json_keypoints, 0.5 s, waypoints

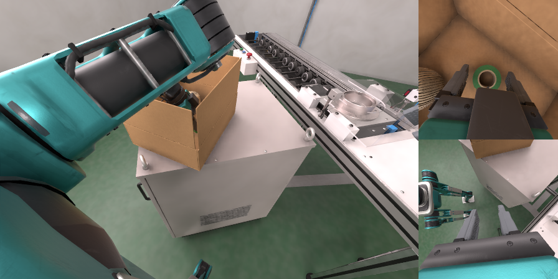R 419 -140 1093, -2 50 -86, 100 6 0, 43. L 524 303 834, 30 -48 -83, -85 -53 0, 82. Camera 110 39 1255, 60 34 -72, 49 -87 0
{"right": {"points": [422.2, -200.7, 1196.5, 388.1, -141.8, 1092.9, 450.5, -138.3, 1093.2]}, "left": {"points": [488.4, 360.1, 933.3, 481.4, 275.9, 834.0, 567.4, 330.1, 834.1]}}

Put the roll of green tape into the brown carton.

{"right": {"points": [422.2, -200.8, 1196.6, 388.1, -142.0, 1092.9, 450.6, -138.4, 1093.2]}, "left": {"points": [483.0, 366.9, 1135.2, 464.9, 303.7, 1022.7, 546.7, 363.9, 1021.6]}}
